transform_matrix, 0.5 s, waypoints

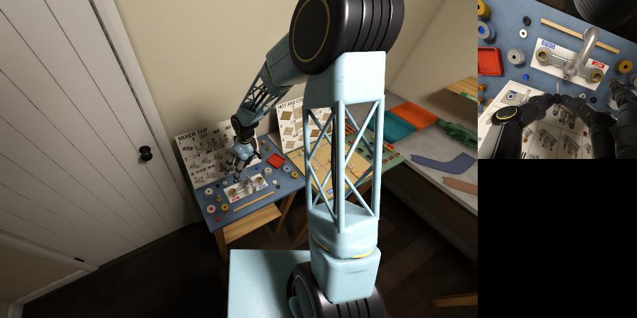R 602 183 158, 5 -3 -100, -71 70 -5, 8, tips 0 -17 175, 30 95 176, 0 14 178, -30 95 177. Base. Camera 16 205 906, 64 1 -77, 1 -100 0
matrix: -0.698 -0.715 0.045 0.602 -0.716 0.697 -0.030 0.183 -0.010 -0.053 -0.999 0.158; gripper: 0.008; thumb: 0.000 -0.017 0.175; index: 0.030 0.095 0.176; middle: 0.000 0.014 0.178; ring: -0.030 0.095 0.177
base: 0.000 0.000 0.000

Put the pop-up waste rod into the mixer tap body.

matrix: -0.730 -0.683 0.029 0.585 -0.683 0.730 -0.018 0.190 -0.009 -0.033 -0.999 0.134; gripper: 0.000; thumb: 0.000 -0.005 0.170; index: 0.030 0.095 0.177; middle: 0.000 -0.007 0.168; ring: -0.030 0.094 0.177
